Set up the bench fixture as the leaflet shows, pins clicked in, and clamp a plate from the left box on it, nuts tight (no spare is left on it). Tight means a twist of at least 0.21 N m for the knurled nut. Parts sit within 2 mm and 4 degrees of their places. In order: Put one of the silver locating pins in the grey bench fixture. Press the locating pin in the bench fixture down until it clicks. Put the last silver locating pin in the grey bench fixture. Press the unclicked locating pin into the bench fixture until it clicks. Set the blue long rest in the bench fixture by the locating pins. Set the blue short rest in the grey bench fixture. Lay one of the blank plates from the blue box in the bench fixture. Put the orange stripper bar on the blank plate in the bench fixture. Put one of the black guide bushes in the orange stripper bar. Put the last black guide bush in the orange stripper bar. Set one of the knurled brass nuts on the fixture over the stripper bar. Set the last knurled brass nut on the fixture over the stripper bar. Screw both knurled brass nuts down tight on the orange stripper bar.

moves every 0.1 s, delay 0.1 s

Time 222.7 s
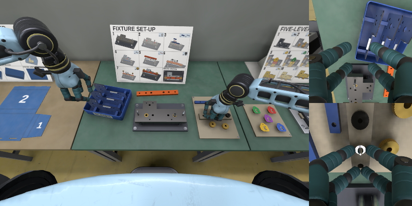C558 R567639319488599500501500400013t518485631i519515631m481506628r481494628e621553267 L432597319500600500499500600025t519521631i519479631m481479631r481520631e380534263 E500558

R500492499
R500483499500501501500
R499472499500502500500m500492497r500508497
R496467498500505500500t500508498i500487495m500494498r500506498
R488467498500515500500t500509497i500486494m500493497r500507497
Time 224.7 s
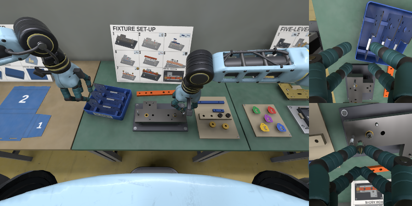C558 R527611316502599511401500517009t518487630i519513630m481506628r481494628e601543291 L432597319500600500499500600025t519521631i519479631m481479631r481520631e380534263 E500558

R464504497500545500500
R464504497501545500500
R464504497501545501500
R465504496501545501500
R465504496500545501500
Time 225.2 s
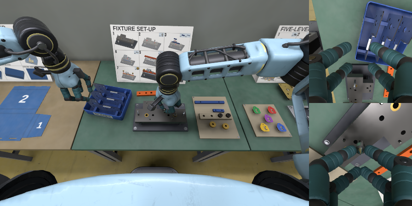C558 R514613315509599508427501569009t518487630i519513630m481506628r481494628e583543301 L432597319500600500499500600025t519521631i519479631m481479631r481520631e380534263 E500558

R466504497501544501500
R466509497500543501500e462508508
R469514497501540501500 Le501500502
R477520498501530501500
R487524498501519501500
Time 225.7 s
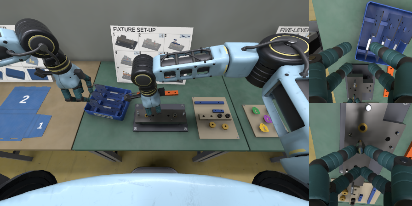C558 R498618314512599501488500599009t518487630i519513630m481506628r481494628e567548305 L432598319500600500499500600025t519521631i519479631m481479631r481520631e380534263 E500558

R495518499e491507501
Re496502500
hold
R501500499500500500500t500507497i500490496m500497498r500503498
Rt500504498i500494498m500501500r500499500
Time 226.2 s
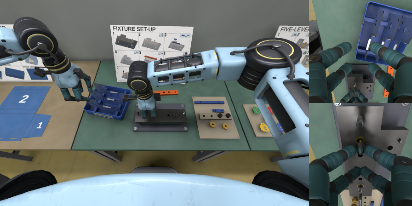C558 R495623314512599500499500600009t518487630i519513630m481506628r481494628e563550305 L432597319500600500499500600025t519521631i519479631m481479631r481520631e380535263 E500558

hold
R501499499t500504499
hold
hold
R502499499
